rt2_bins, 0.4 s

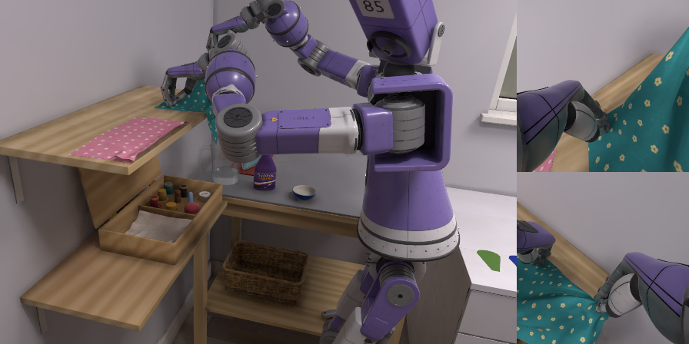R 509 -166 479, 21 1 -98, 97 10 21, 0, tips 12 38 125, 21 49 125, 5 52 126, -12 42 119. L 574 -3 382, 34 0 -94, -94 0 -34, 0, tips 14 -49 122, 21 -53 126, 5 -50 124, -13 -47 122. Base. Camera 98 1045 676, 20 -90 -40, -97 -24 6

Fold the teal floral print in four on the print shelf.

0 153 127 126 129 118 122 255 128 128 128 128 128 128 128 128 128 128 128 128 154 128 128 128 128 128 255 128 128 128 128 128 128 128 128 128 128 128 128 128 128 128
